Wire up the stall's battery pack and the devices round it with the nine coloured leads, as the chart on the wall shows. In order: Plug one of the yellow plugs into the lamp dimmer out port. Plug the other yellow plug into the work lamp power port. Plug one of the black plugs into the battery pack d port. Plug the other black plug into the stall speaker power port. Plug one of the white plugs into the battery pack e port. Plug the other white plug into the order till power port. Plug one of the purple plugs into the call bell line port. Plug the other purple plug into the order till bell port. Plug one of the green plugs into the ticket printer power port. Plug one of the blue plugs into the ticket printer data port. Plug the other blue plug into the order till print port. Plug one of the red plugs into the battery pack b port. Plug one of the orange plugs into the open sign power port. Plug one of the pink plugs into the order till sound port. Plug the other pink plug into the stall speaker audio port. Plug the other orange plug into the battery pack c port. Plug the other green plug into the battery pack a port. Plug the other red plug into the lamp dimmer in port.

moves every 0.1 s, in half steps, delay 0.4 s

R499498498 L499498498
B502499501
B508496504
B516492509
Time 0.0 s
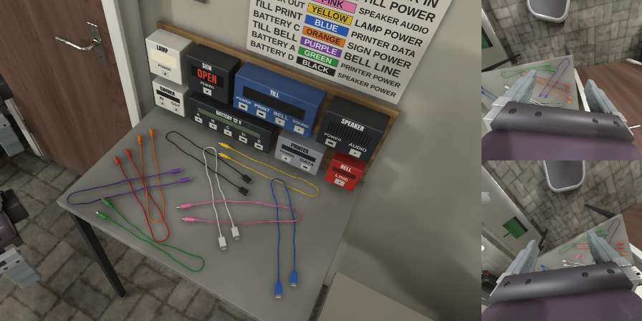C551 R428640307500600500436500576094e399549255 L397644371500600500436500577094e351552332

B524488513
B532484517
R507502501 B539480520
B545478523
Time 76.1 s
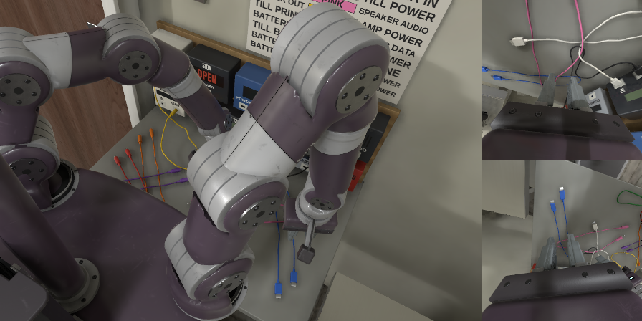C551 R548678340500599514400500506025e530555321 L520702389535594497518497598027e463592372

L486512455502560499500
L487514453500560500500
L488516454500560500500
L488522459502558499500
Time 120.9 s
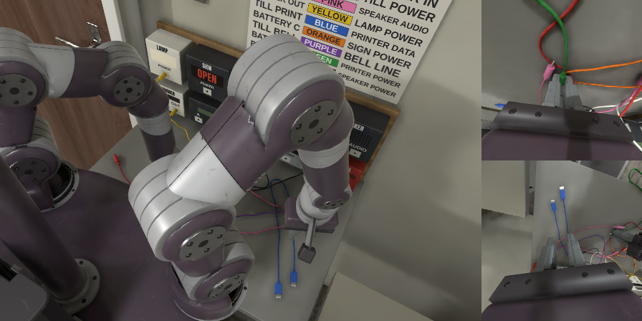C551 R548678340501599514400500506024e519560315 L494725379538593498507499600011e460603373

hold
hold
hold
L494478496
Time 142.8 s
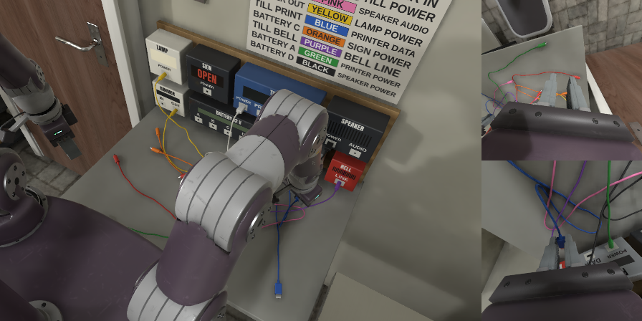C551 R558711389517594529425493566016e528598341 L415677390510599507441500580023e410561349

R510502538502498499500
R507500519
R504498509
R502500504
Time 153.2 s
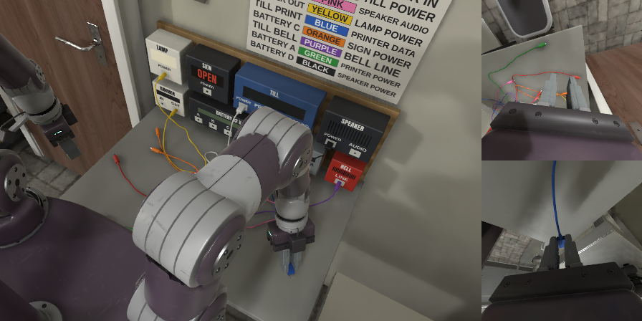C551 R548705335514593466592501540016e520592326 L415677390510599507441500580023e410561348

R520472535502438499500
R514472540502440499500
R505470546502440499500
R500468554500438500500
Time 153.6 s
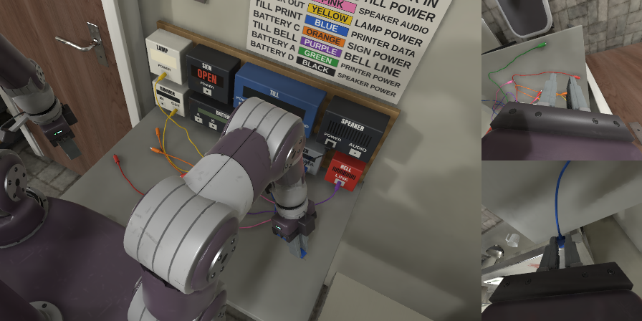C551 R554699343529593476563501578016e517587325 L415677390510599507441500580023e410561348

R497468555500438500500
R496468558502440499500
R493470557502440499500
R492468555500438500500
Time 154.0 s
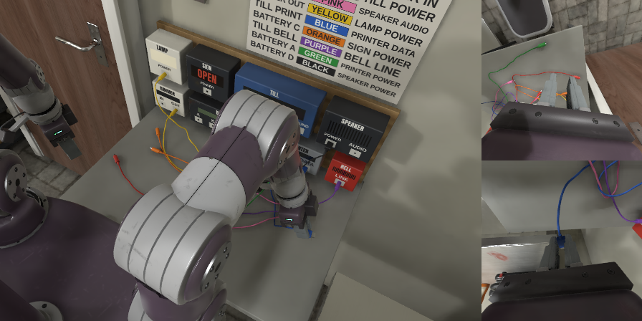C551 R555693353537593492520500598016e514583324 L415677390510599507441500580023e410561348

R490466556501438502500
R485466564501440502500
R475470571500444500500
R455476581500454500500
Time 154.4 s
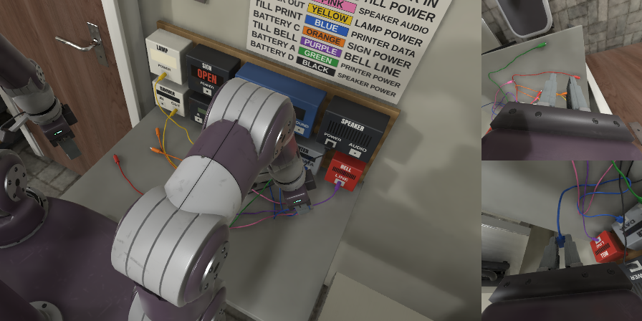C551 R554686366537592510474500597016e513578324 L415677390510599507441500580023e410561348

R437482588503464501500
R428486588503468501500
R427488586501470502500
R429488585501470502500
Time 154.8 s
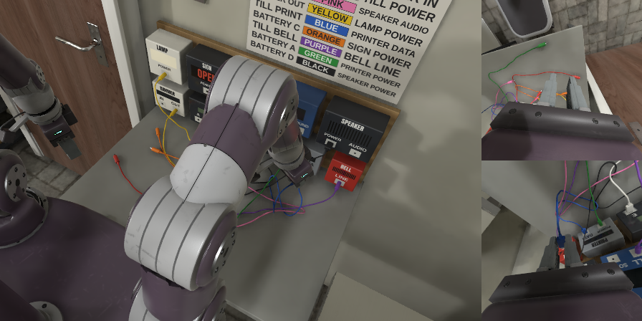C551 R548680382530593523437501578016e512573328 L415677390510599507441500580023e410561348

R431490586501470502500
R443494591503474501500
R457502593503478501500
R483510578501488502500
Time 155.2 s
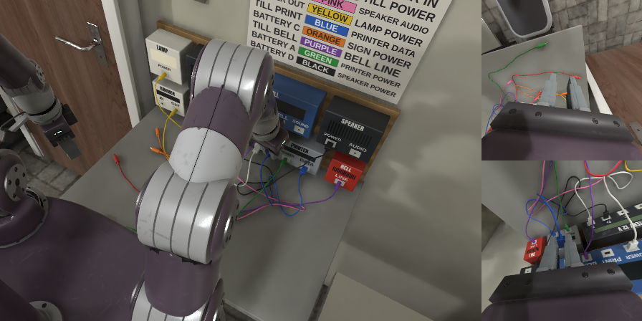C551 R532677402523593530421500561016e506574337 L415677390510599507441500580023e410561348

R505514555501496502500
R513512534
R510506515502500499500
R504500504
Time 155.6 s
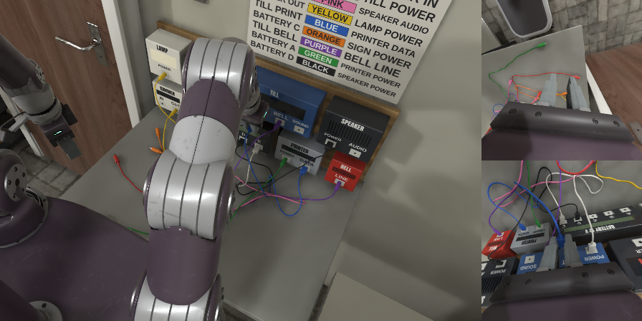C551 R523678421518593533412500548016e504582347 L415677390510599507441500580023e410561348

R503498501
hold
R500500500
hold
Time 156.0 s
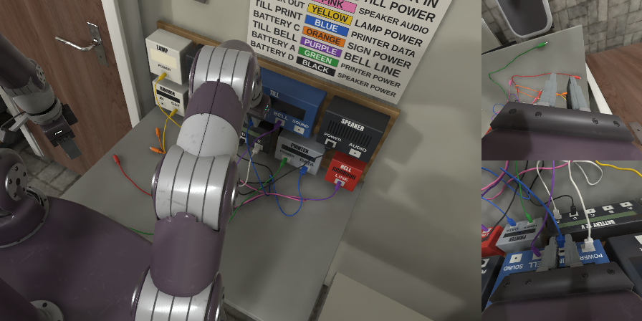C551 R525680426518593533412500547016e505586351 L415677390510599507441500580023e410561348

hold
R501498497
hold
hold
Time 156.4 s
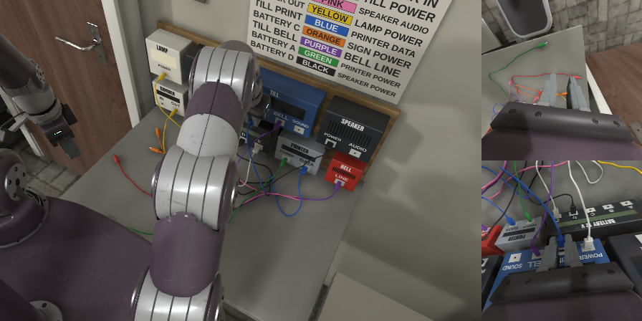C551 R525680427518593533412500547016e505587351 L415677390510599507441500580023e410561348

hold
hold
hold
R501498497
R506498499498500501500
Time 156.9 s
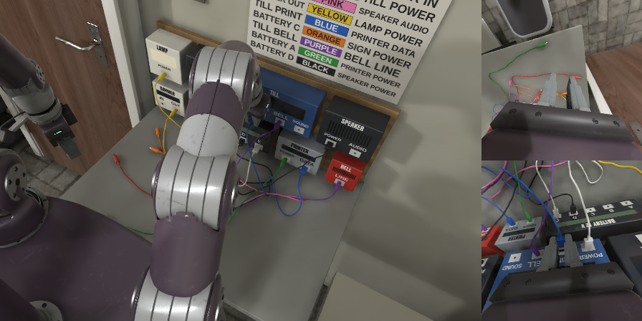C551 R525680427518593533412500547016e505587351 L415677390510599507441500580023e410561348

R509500500
R510500502498500501500
R509498504
R507498505
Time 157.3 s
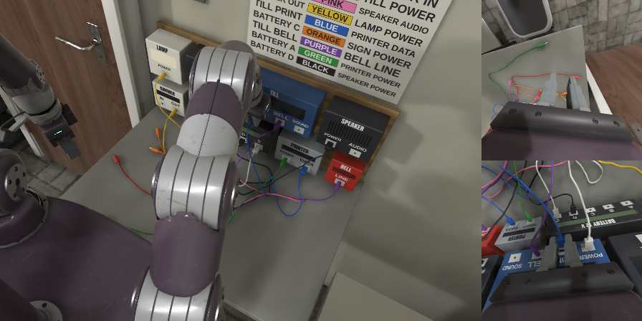C551 R526680427518593533412500547016e505587351 L415677390510599507441500580023e410561348

R505498506
R506498508
R506500508
R507500510
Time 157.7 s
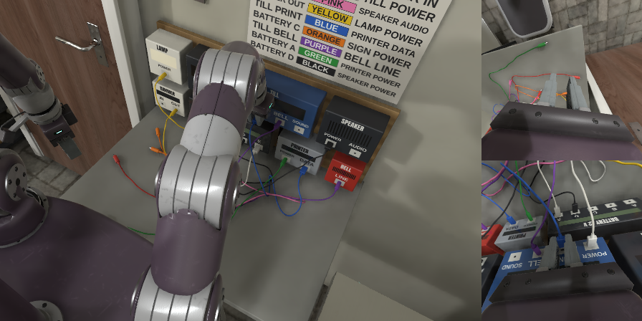C551 R528680428517593532412500547016e506589352 L415677390510599507441500580023e410561348

R509500513
R510500515
R510500515
hold
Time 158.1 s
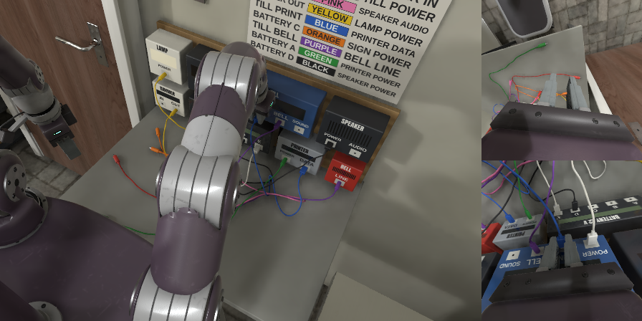C551 R528680429517593531412500547016e507590353 L414677390510599507441500580023e410561348

hold
R504500504
R503500501
R500500496
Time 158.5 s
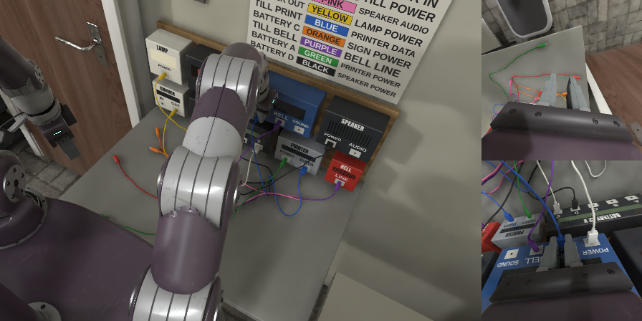C551 R529680431517594531412500547016e507592354 L414677389510599507441500580023e410561348

R497500495
R496500493
hold
hold
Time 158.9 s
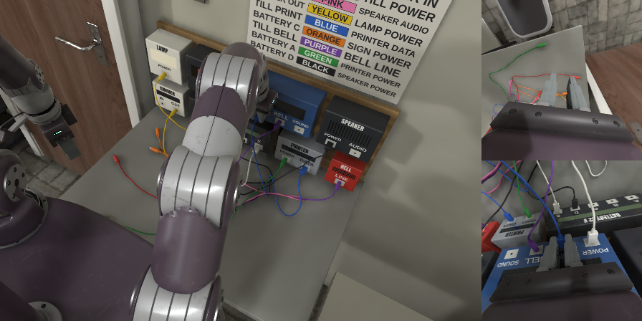C551 R529680430517593532412500547016e507591354 L415677390510599507441500580023e410561348

R498496496500500500500
hold
hold
hold
R501498497
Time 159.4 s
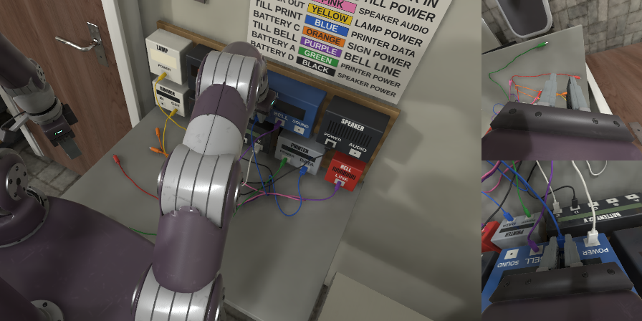C551 R529680430518593533412500547016e507590353 L415677390510599507441500580023e410561348

hold
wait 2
R498498496500500500515e500502500 L512504501500484500500e505492524
R498498496500500500511 L525512505498466501500
L537518511499452503500
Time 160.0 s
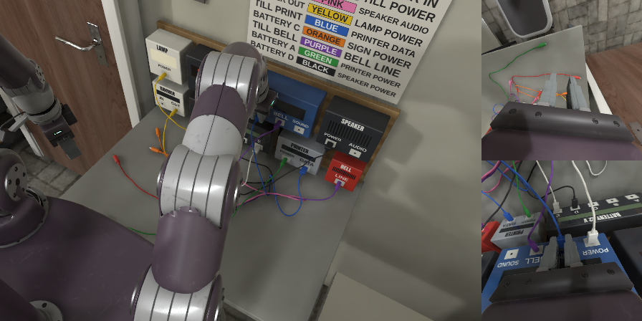C551 R529680430518593533412500547016e507590353 L415677390510599507441500580023e410561348

R499496494 L545522513499444503500
R491476478498500501500 L549522513498440501500
R481458458 L550522511498438501500
R473458429498498501500 L548524512497436499500
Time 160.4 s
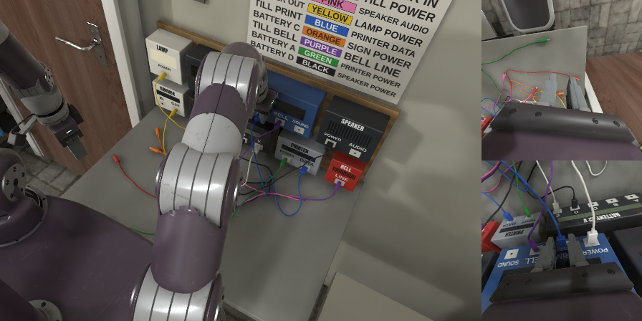C551 R528680430518593533412500547027e507590353 L419679392507599508424500565023e412561355

R472470404496496502500 L549524513497438499500
R485486391495492503500 L551524512497438499500
R503500386493488504500 L553524512499438498503
R513506384491486504500 L552524510499438498500
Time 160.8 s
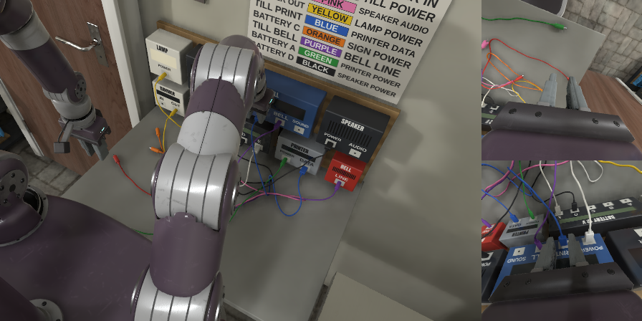C551 R525674422517593532412500547027e504581346 L430685395502600507403500524023e421564364

R518506384489486505503 L551522512497438499492
R518506384489486505500 L548522512496438497500
R517506386491486504496 L548522512498438496500
R517506386490486503500 L550522515498438496500
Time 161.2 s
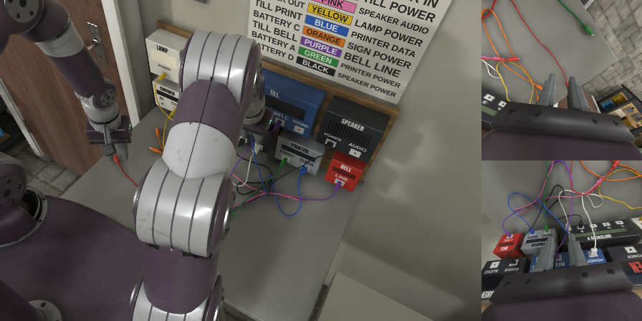C551 R525673398513595530408500539027e505569333 L441691398498600506403500478026e429570369

R518506384490486503500 L550524515498438496500
R519506383490484503500 L550524515500438496500
R521508382489484501500 L550524515500438496500
R521510382489486501500 L552524514499438494500
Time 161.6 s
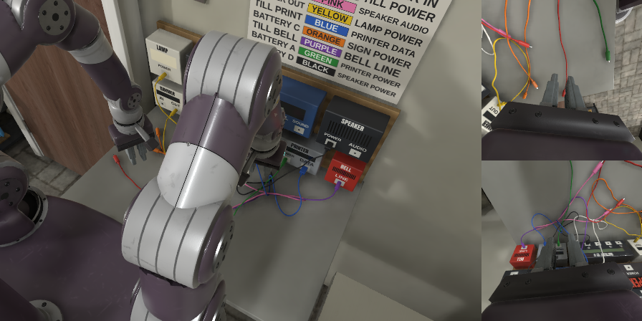C551 R529674374507596525404499529026e508563320 L451696401497600502423499436018e437576374

R522510384489486501503 L551524512499438494500
R522508384489486501500 L550524515500438496500
R522508388489486501496 L549524518500438496500
R518506406491488500500 L548530516502440495500
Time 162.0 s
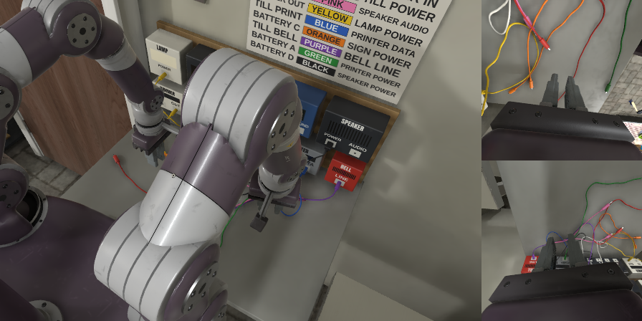C551 R533676349503598520402499518026e509561307 L463702405499600500461500408018e443583378

R511504428493492499500 L545538513502446495500
R505502457495496498500 L531544509501464497500
R501502484496498500500 L515544504501482497500
L503528501
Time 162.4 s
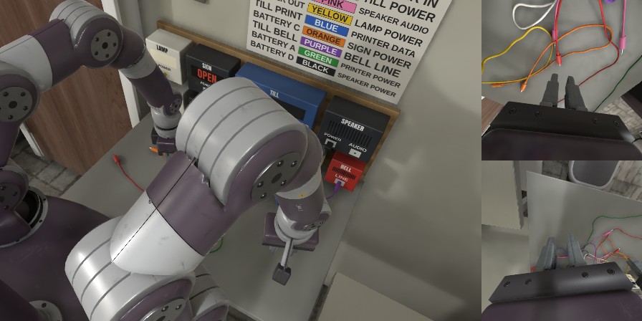C551 R538677326500599516400499508024e509561297 L473708408502600500507500400018e450591380

L498510501
hold
hold
hold
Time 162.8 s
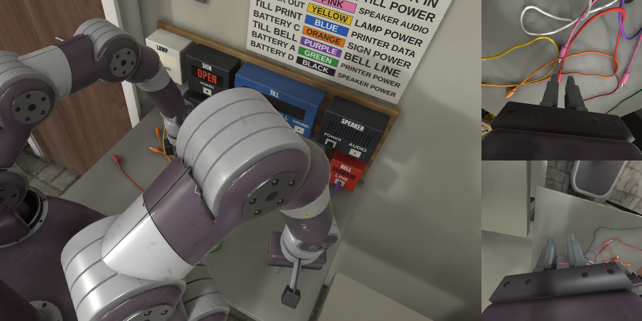C551 R539678321499599513400499505024e510560296 L478717410503600500524499403018e453599383

R499498498
hold
hold
hold
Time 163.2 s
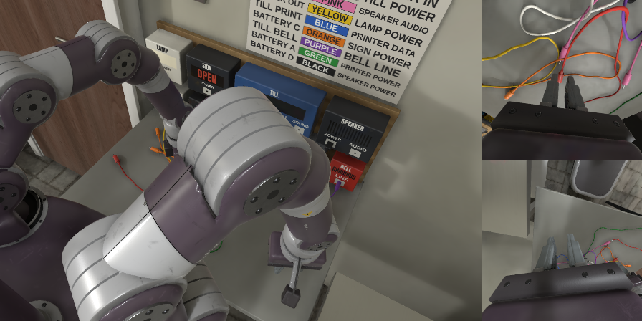C551 R539678321500599513400499506024e510560296 L478717410503600501524500403018e453600383

R497498499
hold
L498498496
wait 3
L498500501
L496506502499498503500
L496510500500498504500
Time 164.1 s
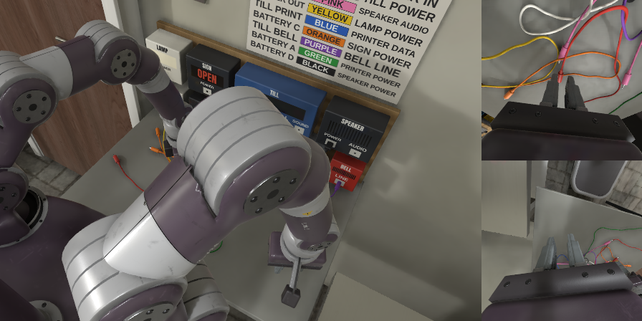C551 R539678321500599513400499506024e510560296 L478717409503600501524500403018e453599382

L496510500500500504500
L496508502500500504500
L497508499
L498510496
L499510498
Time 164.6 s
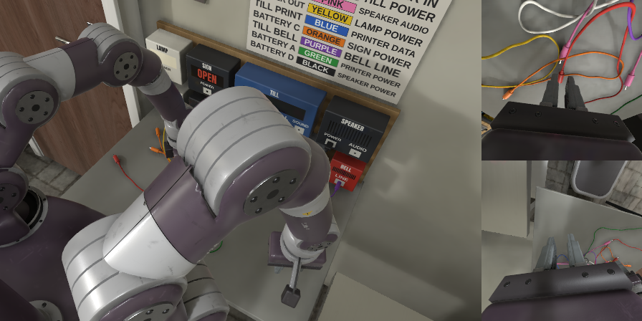C551 R539678321500599513400499506024e510560296 L477719410501600500525500403018e454601383

L497510499
L497510499
L500508500
L500506500500500500483
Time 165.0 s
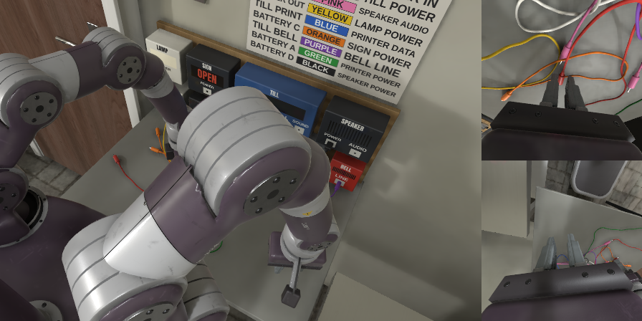C551 R539678321500599513400499506024e510560296 L477722410499600500525500403018e455604384

hold
L497502499
hold
hold
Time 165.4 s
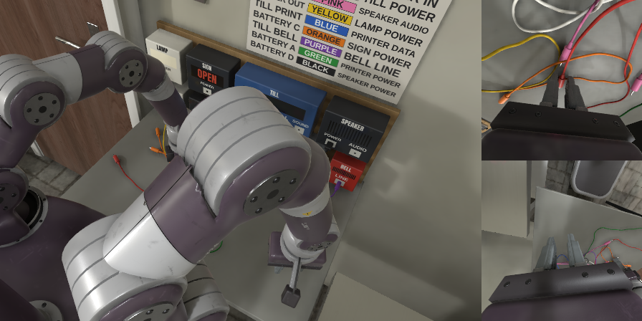C551 R539678321500599513400499506024e510560296 L477724410499600500525500403011e455606384

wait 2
L497476499
L496446500500502500500
L497420504501514502500
L500412509500530504500
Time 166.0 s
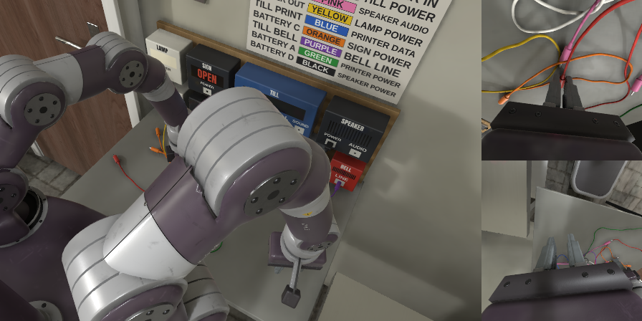C551 R539678321500599513400499506024e510560296 L477724410499600500525500403011e455606384

L502426513497544508500
L504444516498554510500
L504456521501558511500
L501462520501558511500
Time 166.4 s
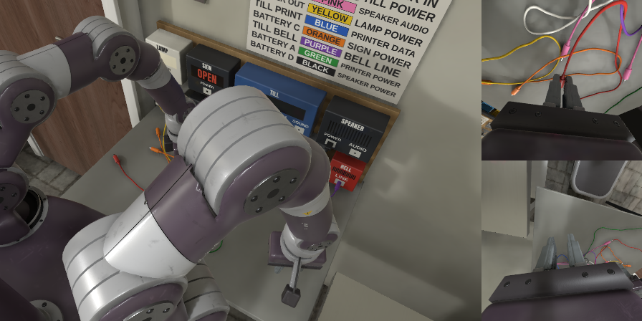C551 R539678321500599513400499506024e510560296 L477709411498600501514501401011e453594381

L501468520503558510500
L504474521504558509500
L505480522506558508500
L505484524506558508500
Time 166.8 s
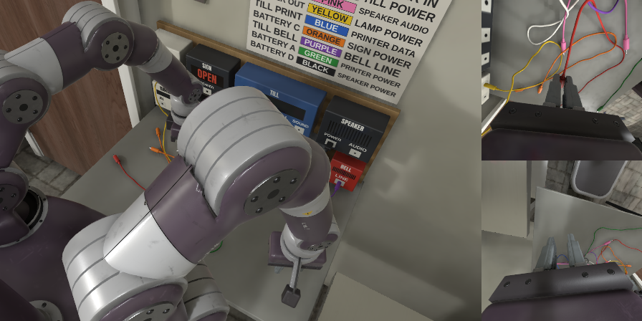C551 R539678321500599513400499506024e510560296 L478699415492600503472500404011e453589379

L506490521508558507500
L505494520508558507500
L505500522509556504500
L505506524509556504500
